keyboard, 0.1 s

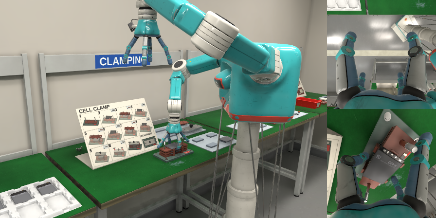R 65 559 1383, 1 100 1, 47 0 -88, 73, tips 0 -44 123, 91 0 113, 0 43 123, -91 0 113. L -51 77 908, 0 100 0, 7 0 100, 126, tips 0 73 123, 73 0 123, 0 -73 123, -73 0 123. Base. Camera 614, 0 25 97, 100 -2 0

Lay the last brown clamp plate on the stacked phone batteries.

R> r2 ring -1 0 -1
